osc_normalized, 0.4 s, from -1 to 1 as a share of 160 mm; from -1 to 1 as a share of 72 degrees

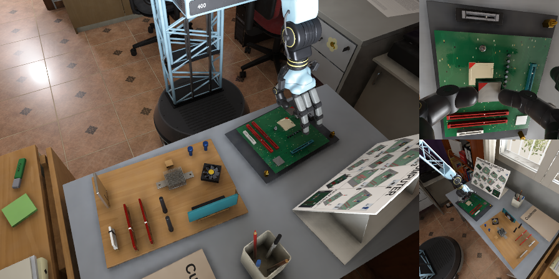R 670 40 833, 17 2 -98, 98 11 17, 25, tips 0 -27 158, 30 94 176, 0 22 160, -30 95 176. Camera 1146 -508 1552, -55 27 -79, 45 89 -1

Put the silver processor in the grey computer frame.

[-0.004, -0.010, -0.139, -0.006, 0.004, 0.000, 0.86, 0.000, 0.000, 0.000, 0.000, 0.000, 0.000, 0.000, 0.000, 0.000, 0.000, 0.000, 0.000]
